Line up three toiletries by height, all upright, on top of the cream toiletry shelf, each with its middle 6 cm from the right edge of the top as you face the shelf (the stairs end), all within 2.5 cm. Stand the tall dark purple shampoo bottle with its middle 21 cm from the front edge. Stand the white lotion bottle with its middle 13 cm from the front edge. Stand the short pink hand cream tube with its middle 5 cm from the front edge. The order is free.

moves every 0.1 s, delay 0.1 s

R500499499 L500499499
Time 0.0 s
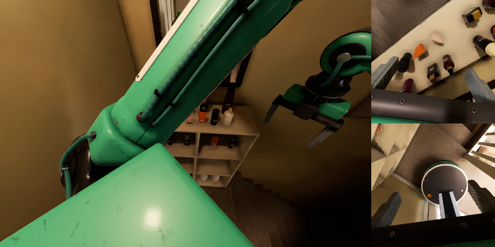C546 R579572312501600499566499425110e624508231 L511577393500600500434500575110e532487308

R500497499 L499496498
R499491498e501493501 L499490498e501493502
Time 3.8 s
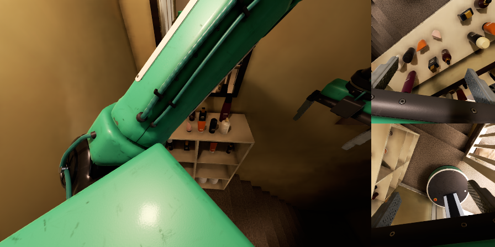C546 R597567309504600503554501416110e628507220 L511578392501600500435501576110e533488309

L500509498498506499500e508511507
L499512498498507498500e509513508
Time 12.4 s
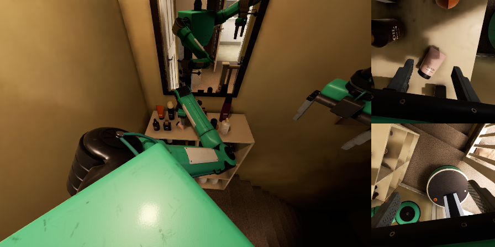C546 R597567309504600503554501416110e628507220 L501647401500600509473509404063e537616314

L493497501500515510500
L493497502500514509503
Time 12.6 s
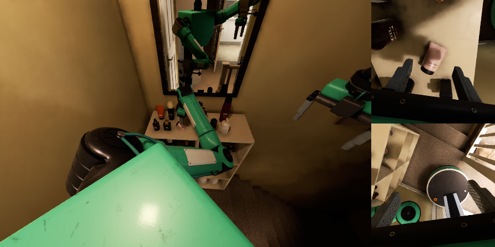C546 R597567309504600503554501416110e628507220 L500646402493599510461506408066e535619314

L493497502500513509500
L494497502500511508500
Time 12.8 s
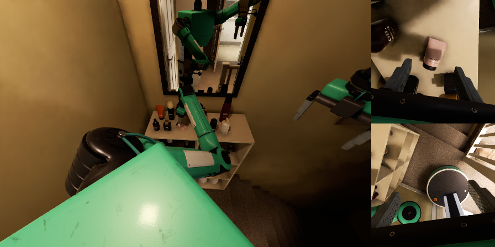C546 R597567309504600503554501416110e628507220 L498646402488599510452503412069e533621314

L496498501500508505500
L497498500500505503500
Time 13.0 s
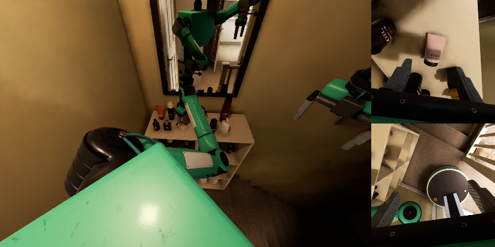C546 R597567309504600503554501416110e628507220 L497646403484598511446501416069e532622313

hold
hold
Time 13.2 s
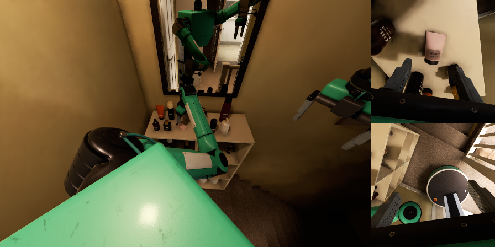C546 R597567309504600503554501416110e628507220 L497645403483598511444500417069e532622313

hold
L499505500
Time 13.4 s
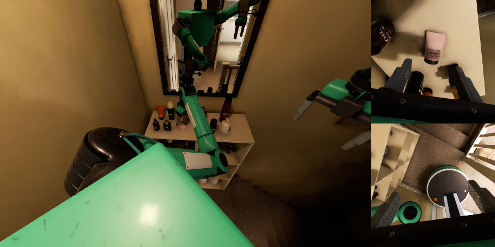C546 R597567309504600503554501416110e628507220 L497646403483598511444500417069e532622313

L497512501
L495522502
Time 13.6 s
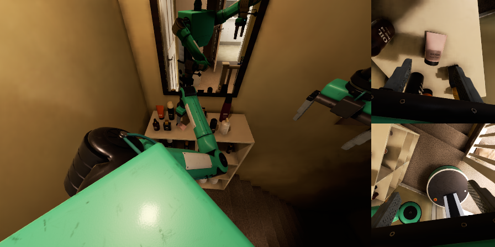C546 R597567309504600503554501416110e628507220 L496648404483598511444500417069e531623313

L494530503
L494531503
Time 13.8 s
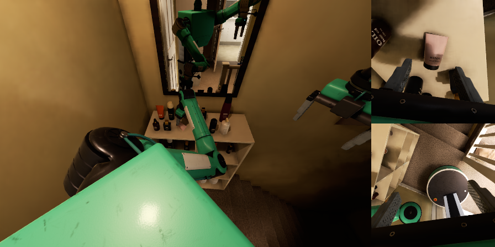C546 R597567309504600503554501416110e628507220 L495655404483598511444500417069e529625312

L494528503
L496520502
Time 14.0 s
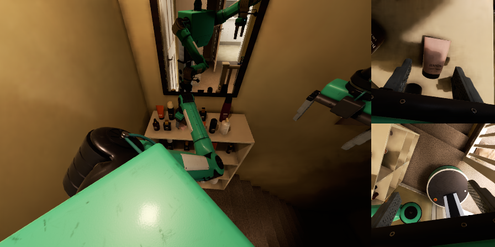C546 R597567309504600503554501416110e628507220 L494662405483598511444500417069e527627312

L496513500
L498506499
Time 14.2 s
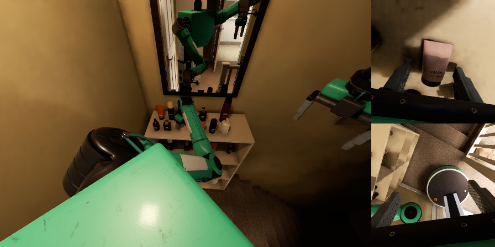C546 R597567309504600503554501416110e628507220 L493665405483598511444500417069e526628311

hold
hold
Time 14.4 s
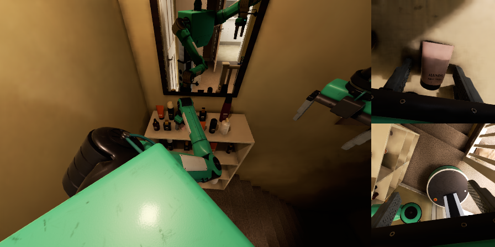C546 R597567309504600503554501416110e628507220 L493666405483598511444500417069e526629311

L500498499500500500460
L500499500500500500460
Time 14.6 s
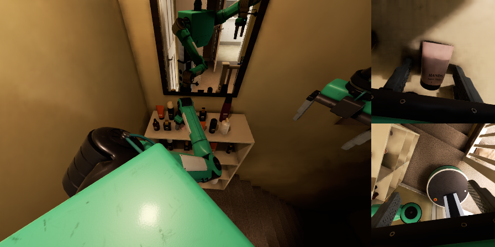C546 R597567309504600503554501416110e628507220 L493666405483598511444500417063e526629311

L499499500500500500465
hold
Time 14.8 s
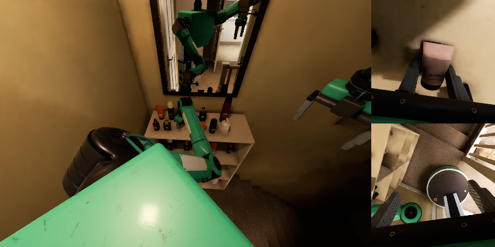C546 R597567309504600503554501416110e628507220 L493666406483598511444500417038e526629311

L500498499
L500492498
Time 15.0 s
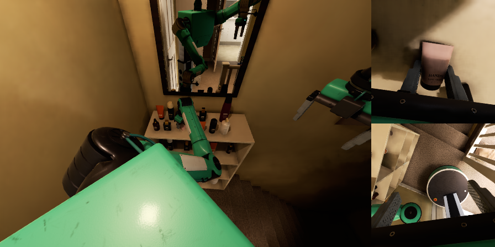C546 R597567309504600503554501416110e628507220 L493666406483598511444500417038e526628311

L500487498
L500485499
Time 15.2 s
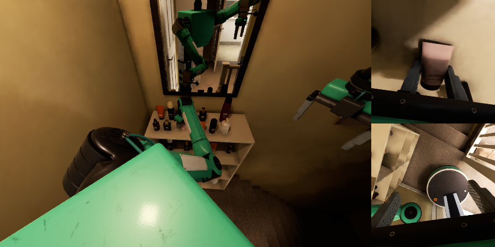C546 R597567309504600503554501416110e628507220 L493663405483598511444500417038e527628312

L499486499
L499491499e505495503
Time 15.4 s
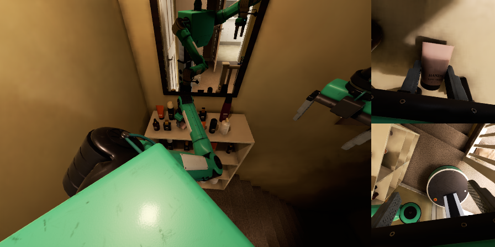C546 R597567309504600503554501416110e628507220 L493660406483598511444500417038e527627312

hold
hold
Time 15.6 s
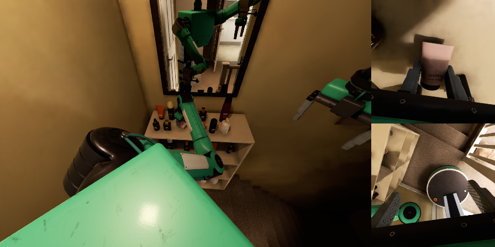C546 R597567309504600503554501416110e628507220 L493659406483598511444500417038e528626313

hold
Le496504500
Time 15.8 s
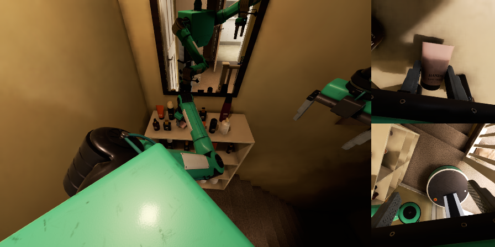C546 R597567309504600503554501416110e628507220 L493659406483598511444500417038e528626313

Le489510500
Le484513500
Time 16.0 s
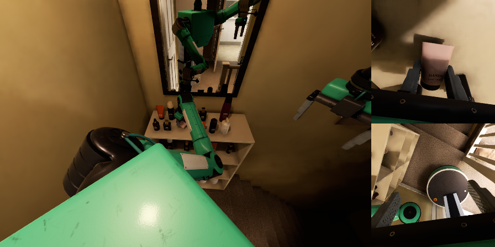C546 R597567309504600503554501416110e628507220 L493659406483598511444500417038e526628313

L500497499501499500500e486511500
L503492498502497500500e495504499
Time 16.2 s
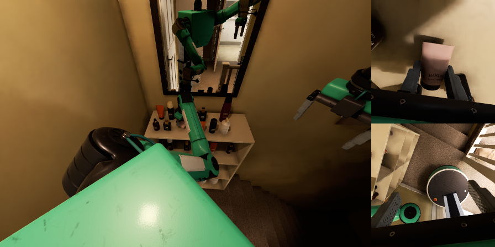C546 R597567309504600503554501416110e628507220 L493659406482598512445500417038e523631312

L507485498504495500500e506496498
L513474497506491501500
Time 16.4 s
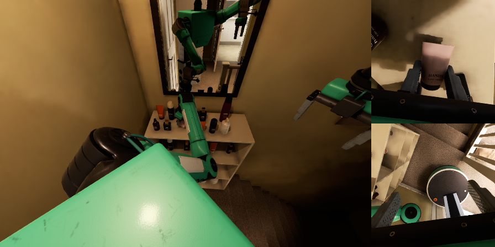C546 R597567309504600503554501416110e629507220 L495656405482597514448502415038e524630311

L518466497508488502500
L523463496509486501500
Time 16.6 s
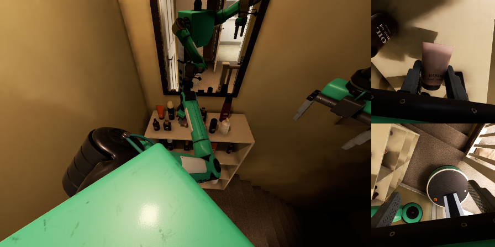C546 R597567309504600503554501416110e628507220 L499649405479596517456507410038e528628310

L526463497509484498500
L530465497509485496500
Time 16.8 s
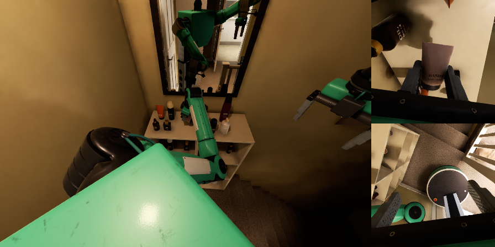C546 R597567309504600503554501416110e628507220 L505641405478595522468514406038e533624309

L533469498509486494500e516486493
L536473499509486491500e508493495
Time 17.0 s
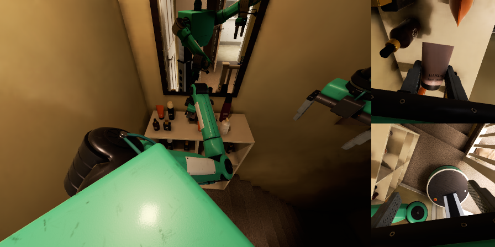C546 R597567309504600503554501416110e628507220 L512634404479594526479522405038e536620307

L536478499509488489500e502499498
L537479500509489488500e499502499
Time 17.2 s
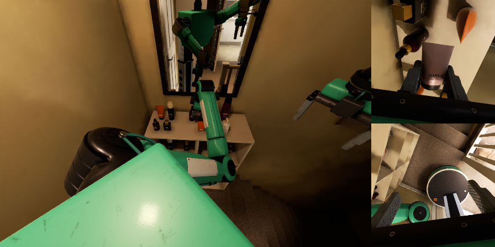C546 R597567309504600503554501416110e628507220 L521629405484594531490529405038e537620306

L538480500508488488500e498503500
L538481500508488488500e498502501
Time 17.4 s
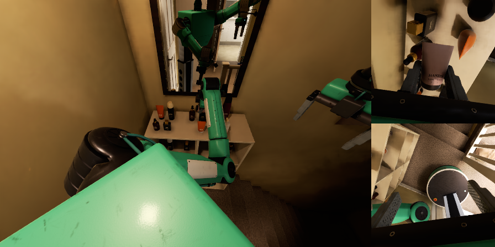C546 R597567309504600503554501416110e628507220 L529624405489593535502536407038e537621306

L538481499508489488500e497503501
L539481499508488488500e499501501
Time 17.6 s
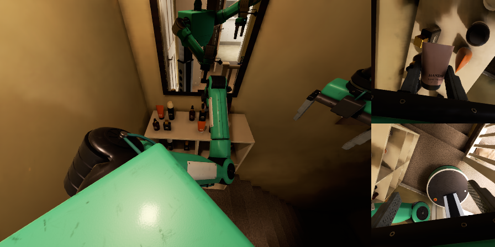C546 R597567309504600503554501416110e628507220 L538620405494591540514541410038e536621306

L541483499508487488500e501498500
L544485498507487489500e501498502
